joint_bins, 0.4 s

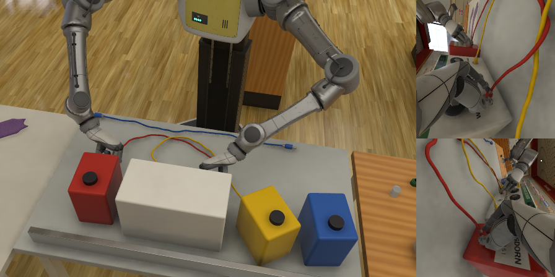R joints 97 35 -128 63 -157 -29 -146, 778 -109 56, 57 14 -81, -23 97 0, 5, tips 16 34 134, 17 62 135, 7 48 67, -11 47 60. L joints 62 62 -90 98 19 -14 10, 738 229 56, 65 13 -75, -19 98 0, 5, tips 16 -34 134, 23 -61 136, 7 -48 67, -11 -47 60. Torso joints 763. Base. Camera 1415 420 1076, -65 -20 -74, -34 94 5

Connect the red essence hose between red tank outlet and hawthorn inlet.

128 128 128 129 128 129 128 18 127 117 130 126 138 131 128 128 128 128 128 128 127 128 129 129 127 128 128 17 127 139 130 126 117 132 128 128 128 128 128 128 128 128 128 128
